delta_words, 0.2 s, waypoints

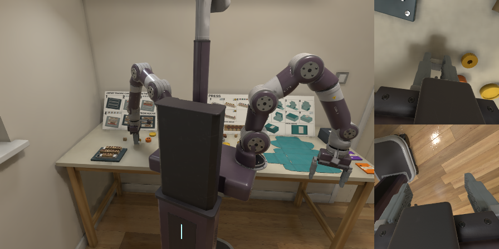R 563 527 643, 0 100 0, 90 0 -44, 94. L -324 637 1142, -1 100 0, -2 0 100, 21. Base. Camera 674, 0 41 91, 100 -1 0

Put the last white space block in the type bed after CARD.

R right 1 near 1 tipaway 0 L right 1 up 28 near 1 tipaway 0 close 5 B500500500
